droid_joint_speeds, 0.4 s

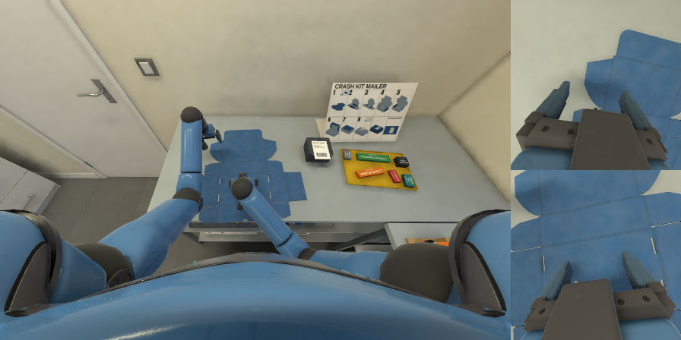R joints -44 5 107 -22 -84 37, 479 53 38, 57 4 -82, 6 -100 0, 94. L joints 2 32 83 3 -96 2, 678 229 98, 32 -4 -95, 6 -100 7, 94. Torso joints 685. Base. Head 0 58. Camera 99 0 746, 53 0 -85, 0 -100 0

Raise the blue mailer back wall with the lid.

[0.01, 0.00, -0.04, 0.00, 0.04, 0.01, 0.00, -0.02, 0.15, -0.38, -0.01, -0.01, 0.00, 0.00, 0.000, 0.000, 0.000, 0.000, 0.00, 0.00]
